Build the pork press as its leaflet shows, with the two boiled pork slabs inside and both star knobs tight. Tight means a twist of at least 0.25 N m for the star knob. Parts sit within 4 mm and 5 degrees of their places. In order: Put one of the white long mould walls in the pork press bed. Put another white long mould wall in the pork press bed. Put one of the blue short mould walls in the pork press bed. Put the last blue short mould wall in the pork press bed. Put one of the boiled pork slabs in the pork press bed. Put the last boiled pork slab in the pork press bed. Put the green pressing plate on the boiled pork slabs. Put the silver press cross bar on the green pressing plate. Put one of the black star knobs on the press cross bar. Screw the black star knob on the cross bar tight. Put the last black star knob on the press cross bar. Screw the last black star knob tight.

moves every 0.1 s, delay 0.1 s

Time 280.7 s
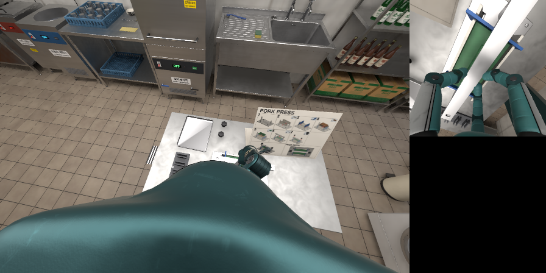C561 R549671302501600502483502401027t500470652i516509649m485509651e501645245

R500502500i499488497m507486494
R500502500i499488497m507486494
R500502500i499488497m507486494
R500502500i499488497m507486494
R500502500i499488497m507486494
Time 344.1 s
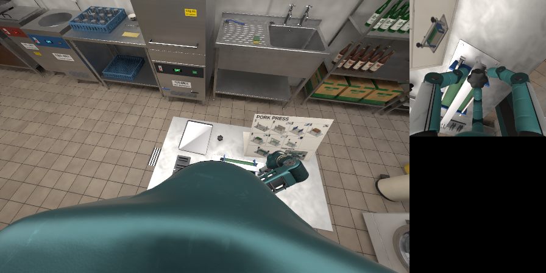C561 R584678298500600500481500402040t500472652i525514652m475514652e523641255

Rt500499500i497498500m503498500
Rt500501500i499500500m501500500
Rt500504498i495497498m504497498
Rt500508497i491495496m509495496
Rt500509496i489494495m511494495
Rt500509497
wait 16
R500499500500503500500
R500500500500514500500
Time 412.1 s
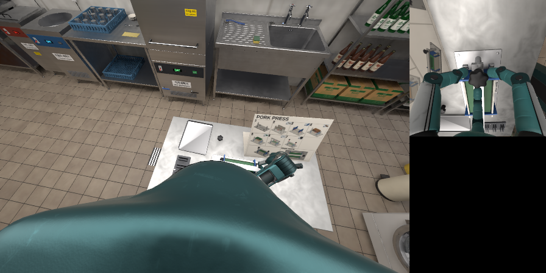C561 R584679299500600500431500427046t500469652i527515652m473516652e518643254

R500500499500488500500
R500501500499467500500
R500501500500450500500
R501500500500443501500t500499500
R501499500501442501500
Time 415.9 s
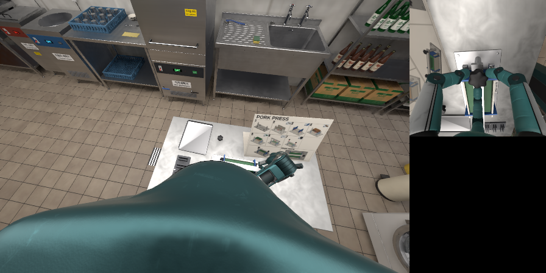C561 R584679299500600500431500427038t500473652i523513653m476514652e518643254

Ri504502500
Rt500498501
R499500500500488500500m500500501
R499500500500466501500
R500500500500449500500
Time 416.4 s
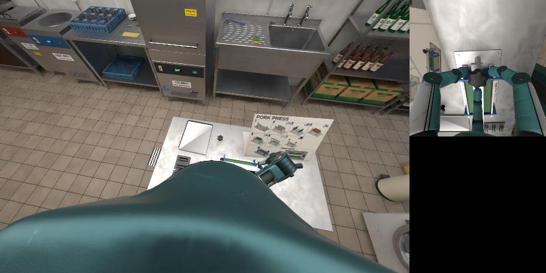C561 R584679298500600500440500420048t500468653i528516652m472516652e519642254

R501500500500443500500
R501500500500443500500
R502500500500442501500
R501500500501454501500
R501499500501476501500
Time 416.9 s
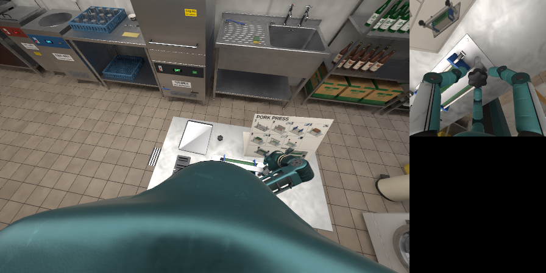C561 R584679299500600499534499406048t500467653i528516653m472516653e532638258

hold
hold
R499500500
hold
Rt500504500i497499500m503498500
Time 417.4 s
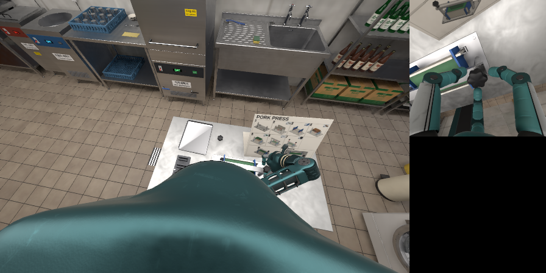C561 R584679299499600500545500410048t500467653i528516653m472516653e533638258

Rt500506500i496497500m505497500
Rt500506500
Rt500506500i496497500m505497500
Rt500506500i496497500m505497500
Rt500501500i496497500m501500500
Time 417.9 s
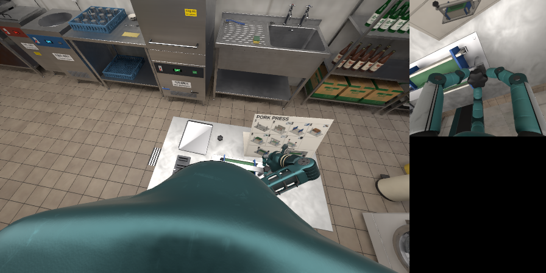C561 R584679299499600500544500410036t500474653i523513653m477513653e533638258

R500500500500503500500t500500499i498499500m500500499
R500500500500517500500t500506498i495497498m507496497
R500500500500532500500t500510496i491495496m512493495
R500500500500541499500t500511496i490494495m513492495
R500500500500543499500
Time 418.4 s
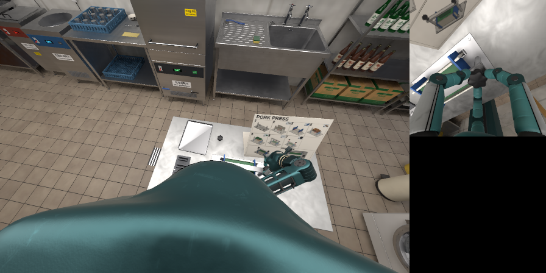C561 R584679299499600500509500400032t500476652i521512652m478512652e527640256

R500500500500543499500
R500500500500543500500
R500500500500543500500
R500499500500541500500
R500499500500527499500t500510496i490494495m512492494
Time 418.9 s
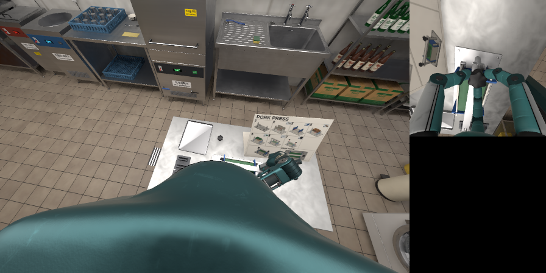C561 R584679298499600500438500421031t500477652i520512652m479512652e519642254

Rm513492494
Ri489494495m513492494
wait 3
Rt500505498i494497497m507496497
Rt500501500i499500500m501500500
Rt500499500i501500500m499500500
Rt500498500i501501500m499501500
Rt500498500i502501500m498501500
Rt500497500i502501500m498501500
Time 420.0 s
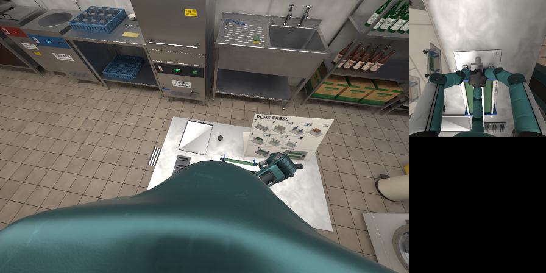C561 R584679298500600500431500427036t500474653i522513652m476514653e518643254

Rt500493500i506503500m495503500
hold
hold
hold
R500500500500488501500
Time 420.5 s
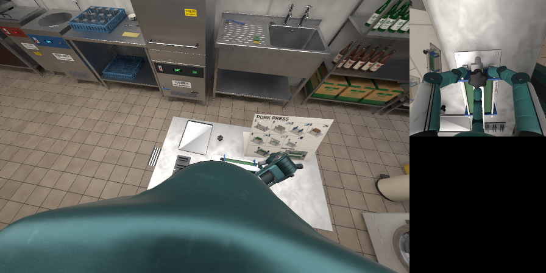C561 R584679298500600500431500427048t500468653i528516652m472516653e518643254

R500500500499466501500
R500500500500450500500
R500500500501443500500
R500500500501442500500
R501499500500442500500
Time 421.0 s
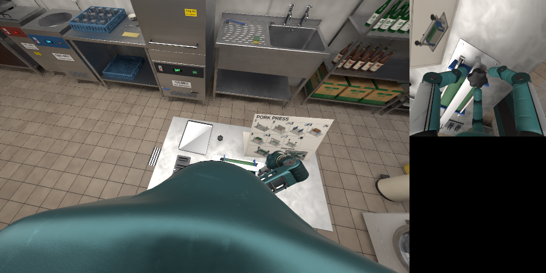C561 R584679298500600500505500400049t500467653i528516652m472516653e526640256

R501499501500455501500
R501500501500476501500
R500500500
hold
hold
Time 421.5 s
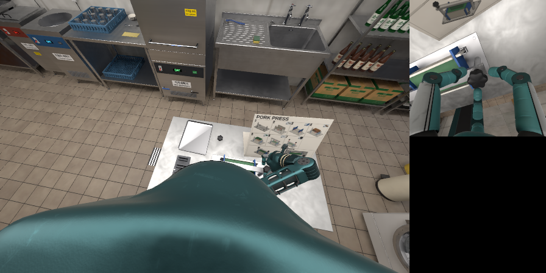C561 R584679299500600500545500411049t500467653i528516652m472516653e533637258

hold
Rt500503500i498499500m503498500
Rt500505500i496498500m505497500
Rt500505500
Rt500505500i496498500m505497500
Rt500505500i496498500m505497500
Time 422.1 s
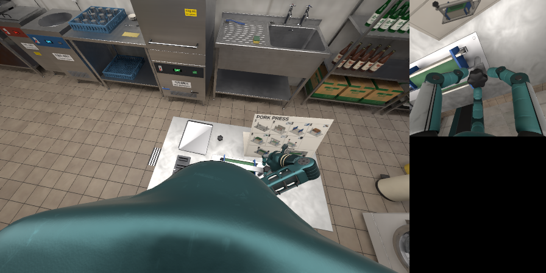C561 R584679299500600500544500410040t500472653i525514652m476514653e533637258

Rt500505500i496498500m501499499
R500500500500503500500t500500499i496498500
R500501500500517500500t500503499i498499499m504497498
R500501500500532500500t500506498i494497498m510494497
R500500500500541500500t500508497i492496496m512493496
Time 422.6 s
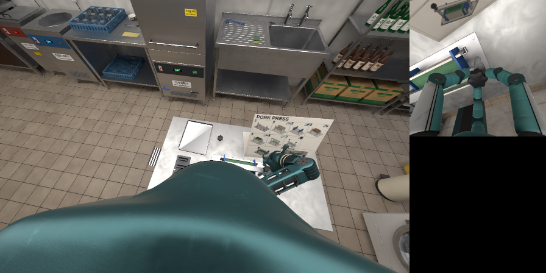C561 R584679298499600499530500405034t500475652i521512652m477513652e530639257

R500499500500543499500
R500500500500543499500
R500499500500543499500
R500499500500543499500t500507498i493496497
R500499500500541499500
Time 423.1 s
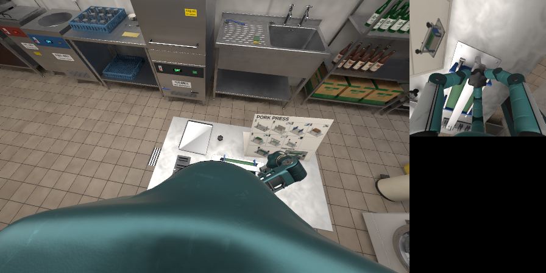C561 R584679298499600500457499410031t500476652i520512652m479512652e520642254

R500499500500527499500t500508498i492495497m510494496
Rt500508497i492495496m511493495
Ri491495496
Rm511493495
Rt500509496i490494495m512492494
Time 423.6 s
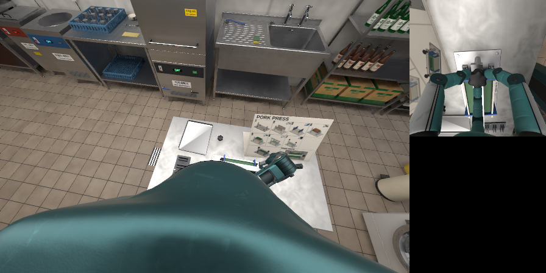C561 R584679298500600500431500427031t500477652i520512652m479512652e518643254

Rm513492494
Rt500505499i495497498m506496498
Rt500500501i500500501m500500501
Rt500499500i501501500m499501500
Rt500498500i501501500m499501500
Rt500498499i502501499m498501499
Rt500497499i502501499m498501499
Rt500493500i506503500m495503500
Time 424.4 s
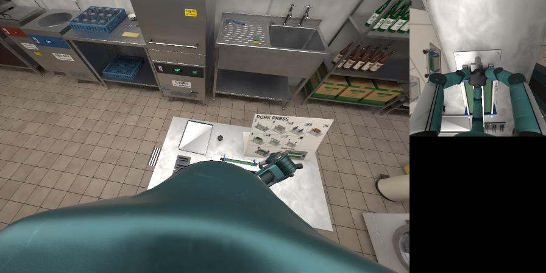C561 R584679298500600500431500427036t500474653i522513652m477514653e518643254

hold
hold
hold
R500500500500488501500
R500500500500467501500
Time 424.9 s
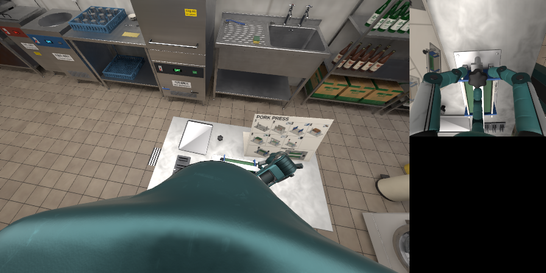C561 R584679298500600500432500427048t500468653i528516652m472516653e518642254

R500500500500450500500
R500500500501443500500
R501500500501442500500
R501500500500442500500
R501500500500454501500
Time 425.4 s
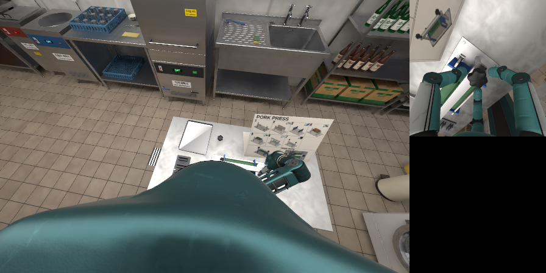C561 R584679298500600500515500401048t500468653i528516652m472516653e529639257

R500499501500476501500
R500499500
hold
hold
hold
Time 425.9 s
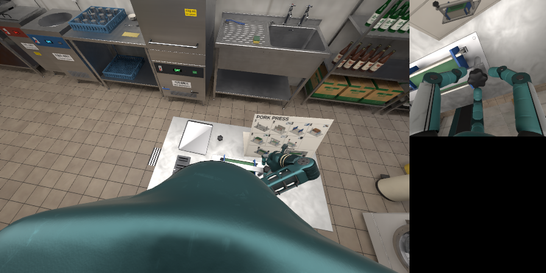C561 R584679298500600500545500411048t500468653i528516652m472516653e533638258

R500501500500500500500t500503500i499499501m503498500
Rt500506500i497498501m505497500
R500500500
Rt500506500i495497500m505497500
Rt500506500i495497500m505497500
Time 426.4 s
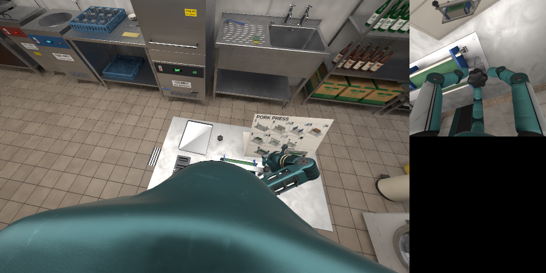C561 R584679298500600500545500410039t500473653i525515653m476514653e533638258

Rt500503500i495497500m505497500
R500500500500503500500t500500499i495497499m501500499
R500501500500517500500t500504498i497498498m504497498
R500501500500532500500t500508497i493496497m509495496
R500500500500541500500t500512496i489494495m514492494
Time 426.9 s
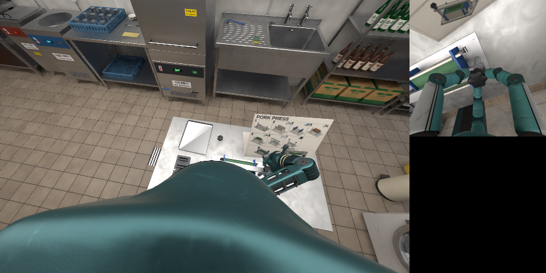C561 R584679298499600500530500405033t500475652i521512652m478513653e529639257

R500499500500543500500t500512496i488493495m514491494
R500499500500544499500
R500499500500543499500
R500499500500543499500
R500499501500540500500
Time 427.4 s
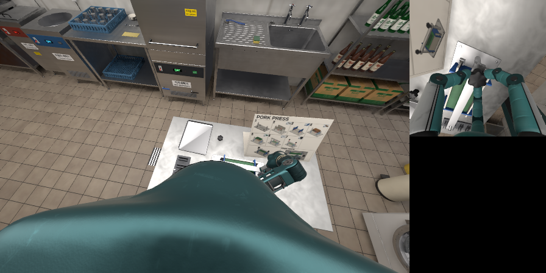C561 R584679298499600500457499410030t500476652i520511652m479512653e520642254

R500499501500527499500
hold
hold
hold
Rt500505498i494497497m507495497
Rt500499500i499500500m501500500
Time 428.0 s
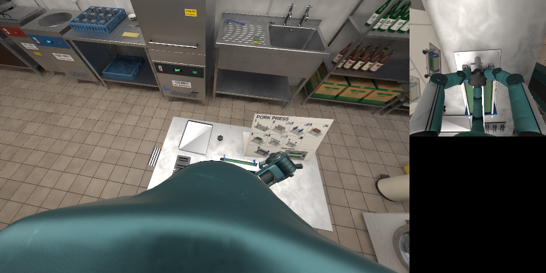C561 R584679299500600500431500428033t500475653i521512653m478513653e518643254

Ri501500500m499500500
Rt500498500i501501500m499501500
Rt500498500i502501500m498501500
Rt500497500i502501500m498501500
Rt500493500i507504500m494503500
Ri506503500
Rm496502499
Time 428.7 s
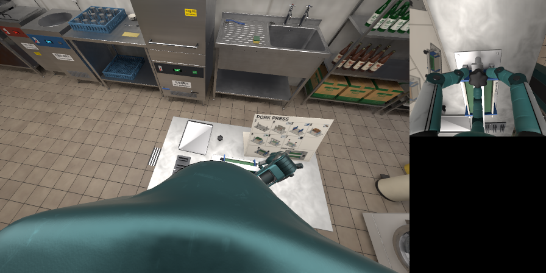C561 R584679299500600500431500427046t500469653i527515653m473516653e518643254

hold
hold
hold
R500500500500488501500
R500501499500466501500
R500500499500450500500
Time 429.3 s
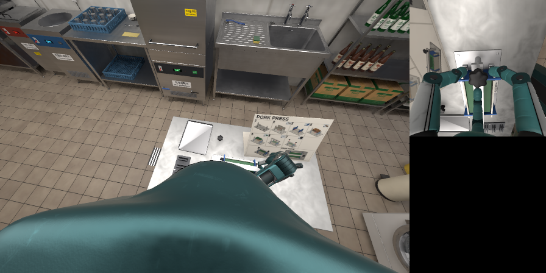C561 R584679299499600500440499420049t500467653i529516653m472516652e520642254

R501500500500443500500
R501500500500442500500
R501500500501442501500
R501499501501454501500
R501499501501476501500
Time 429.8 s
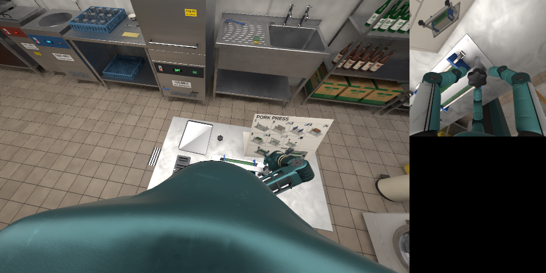C561 R584679298500600500534500406049t500467653i529517653m472516652e532638258

hold
hold
hold
hold
Rt500503500i497498500m502499500
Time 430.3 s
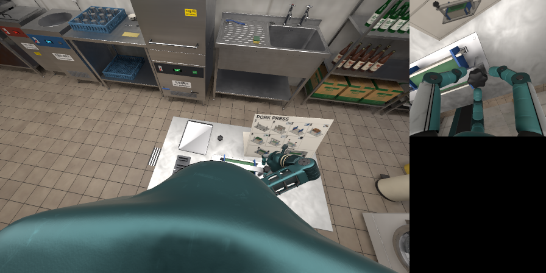C561 R584679299499600500545501410049t500467653i529517653m472516652e533637258

Rt500506500i495497500m504498500
hold
Rt500506500i495497500m504498500
Rt500506500i495497500m504498500
Rt500506500i495497500m504498500
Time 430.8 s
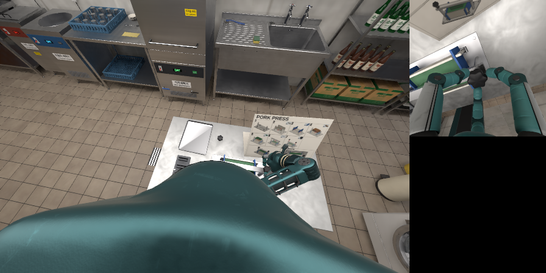C561 R584679299499600500544501410036t500475653i522513653m476514652e533637258

Rt500500499i495497499m504498500
Rt500504498i496497498m503498499
Rt500508497i491495496m508495497
Rt500511496i489493494m511494495
R500500500500502500500t500509497i491495496m509495496
R500500499499517499500i490494495m510494495
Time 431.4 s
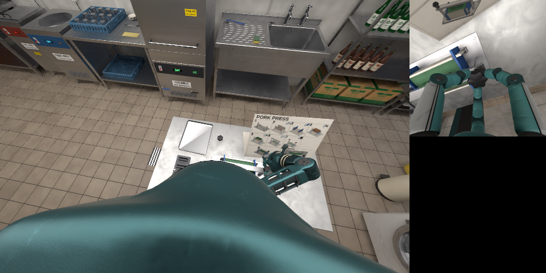C561 R584679299499600500543500410032t500476653i520512653m478513652e533637258

R500499499499533499500t500509496i489494495
R500499500500542500500t500508497i492495496m508495496
R500499500500543500500t500509497i490494496m509494496
R499499500500543499500t500510497i489493495m511493496
R499499500500543499500t500510496m511493495
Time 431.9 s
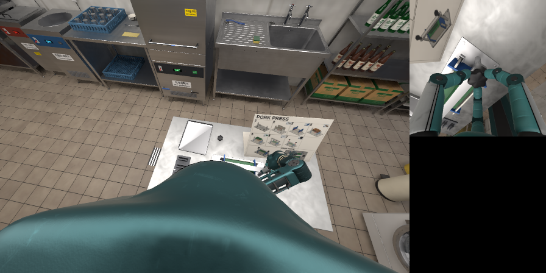C561 R584679299499600499478499402032t500476653i520512653m478513652e523641255

R499499500500543499500i487493494m512493495
R499499500500540500500t500510496
R500499501500526500500
R500499501500511500500
hold
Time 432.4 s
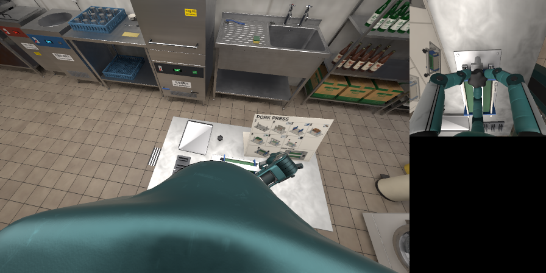C561 R584679298499600500431500428032t500477652i520512653m478513652e518642255

hold
Rt500508497i490494496m509494496
Rt500503499i497498499m503498499
Rt500499500i501500500m499500500
Rt500498500m499501500
Rt500498500i501501500m498501500
Rt500498500i501501500m498501500
Rt500494500i505503499m495503500
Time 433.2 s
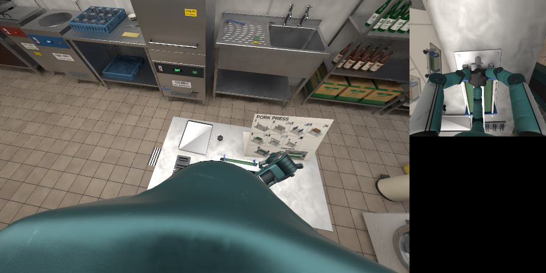C561 R584679299499600500431500428037t500474653i523513653m476514652e518642255

Rt500493500i507504499
Ri505503499m497502500
hold
R500500499500496500500
R499500499500477500500
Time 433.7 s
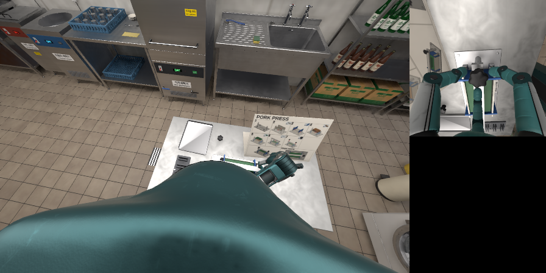C561 R584679299499600500432500426049t500467653i529517652m472516653e518642255

R499500499500457500500i499500500
R500500500500445500500
R501500500500443500500
R501500500501442500500
R500500501501445501500
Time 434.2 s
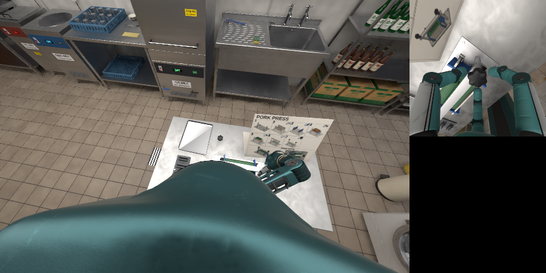C561 R584679298500600499514499401049t500467653i528516652m472516653e528640256

R500499501501464501500
hold
hold
hold
Rt500504500i498499500m503499500
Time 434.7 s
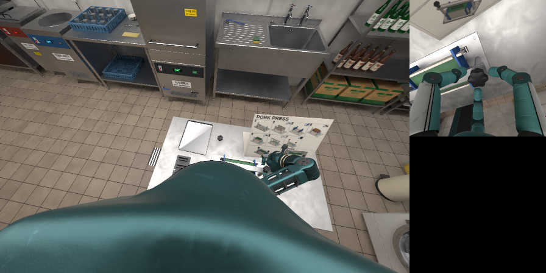C561 R584678299499600500545501410049t500467653i528516652m472516653e533638258

Rt500506500i496498500m504497500
hold
Rt500506500i496498500m505497500
Rt500506500i496498500m505497500
Rt500501500
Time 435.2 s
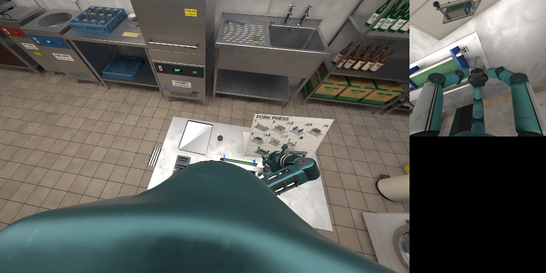C561 R584679299499600500544500410037t500474653i524514652m476514653e533638258

R500500500500502500500t500502499i499499500m502499499
R500500500499517500500t500506497i494497498m506496497
R500501500499532500500t500510496i490494496m511494495
R500500500500541499500t500509497i492495496m509495496
R500500500500543499500t500507498
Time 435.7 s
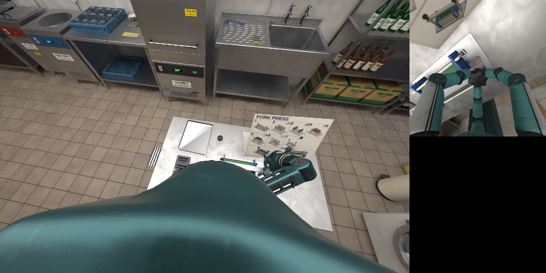C561 R584679299499600499509500400032t500476652i521512652m479512652e528640256

R500500500500544499500i494496497
R500500500500543500500i493496497m508495497
R500500500500543500500t500507497i492495497
R500500500500540499500t500508497i491495496m510494496
R500500500500527499500t500509497
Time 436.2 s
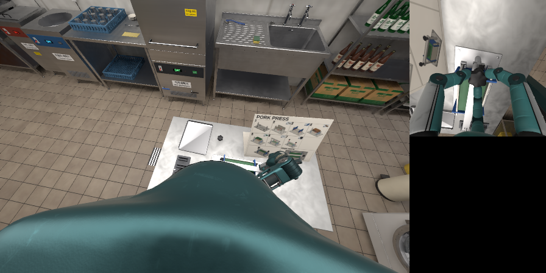C561 R584679299499600500438500421032t500477652i521512652m479512652e519642254

Rt500509496i490494495m511493495
Rt500506498i494496498m507496497
hold
Rt500504498i495497498m505497498
Rt500502499i498499499m502499499
Rt500499500i500500499m499500500
Rt500499500i501501500
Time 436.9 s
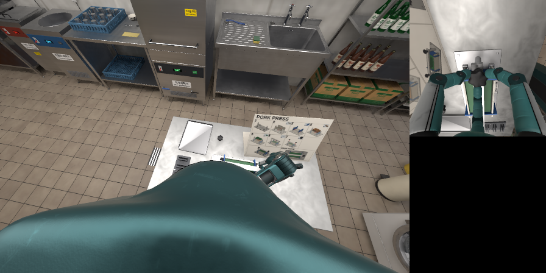C561 R584679299500600500431500427035t500475652i523513652m477513652e518643254

Rt500498500i501501500m499501500
Rt500498500i502501500m498501500
Rt500494500i505503500m495503500
Rt500494500m495503500
Rt500495500i503502501
hold
R499500500500497500500t500499500
